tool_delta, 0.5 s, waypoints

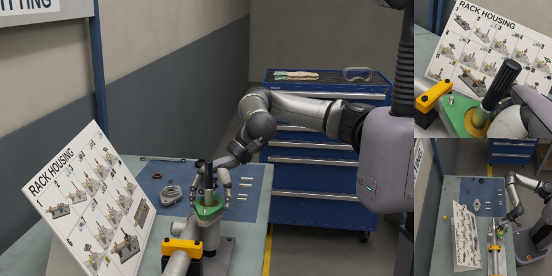R 1 433 856, -10 90 -43, -98 -1 21, 40, tips 13 4 104, 13 75 106, 5 38 53, -8 36 47. Base. Camera 572, 0 31 95, 100 1 0

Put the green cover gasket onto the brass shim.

R500500500500500500506t500495500i500505500m500499500r500499500 B500500500
